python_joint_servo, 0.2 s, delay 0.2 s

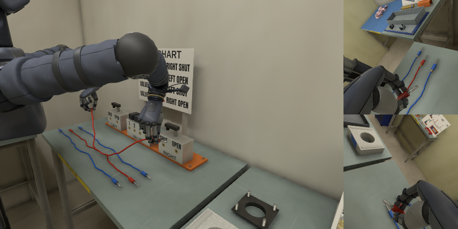R joints 110 43 -119 102 -70 101 15, 452 -269 156, 10 9 -99, -79 -60 -13, 8, tips 14 34 124, 24 58 125, 6 57 125, -10 43 56, -22 42 51. L joints 109 52 -115 120 -62 97 48, 350 248 157, 10 -2 -99, 96 -25 10, 8, tips 15 -34 124, 23 -58 125, 6 -58 125, -10 -43 56, -22 -42 51. Torso joints 694. Base. Camera 125 -841 465, 54 78 -31, 82 -57 1
right.servo_j([1.914, 0.753, -2.068, 1.775, -1.230, 1.765, 0.269])
right.gripper.move(0.008)
right.move_thumb(0.014, 0.034, 0.124)
right.move_index(0.024, 0.058, 0.125)
right.move_middle(0.006, 0.057, 0.125)
right.move_ring(-0.010, 0.043, 0.056)
right.move_little(-0.022, 0.042, 0.051)
left.servo_j([1.900, 0.905, -2.009, 2.089, -1.077, 1.686, 0.845])
left.gripper.move(0.008)
left.move_thumb(0.015, -0.034, 0.124)
left.move_index(0.023, -0.058, 0.125)
left.move_middle(0.006, -0.058, 0.125)
left.move_ring(-0.010, -0.043, 0.056)
left.move_little(-0.022, -0.042, 0.051)
torso.move(0.694)
base.move(0.000, 0.000, 0.000)

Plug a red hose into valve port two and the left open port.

right.servo_j([1.941, 0.694, -1.992, 1.903, -1.262, 1.739, 0.179])
right.gripper.move(0.000)
right.move_thumb(0.016, 0.055, 0.116)
right.move_index(0.022, 0.049, 0.122)
right.move_middle(0.006, 0.047, 0.120)
right.move_ring(-0.011, 0.043, 0.055)
right.move_little(-0.022, 0.042, 0.050)
left.servo_j([1.954, 0.878, -1.982, 2.152, -1.136, 1.739, 0.659])
left.gripper.move(0.000)
left.move_thumb(0.017, -0.054, 0.116)
left.move_index(0.022, -0.047, 0.121)
left.move_middle(0.005, -0.048, 0.120)
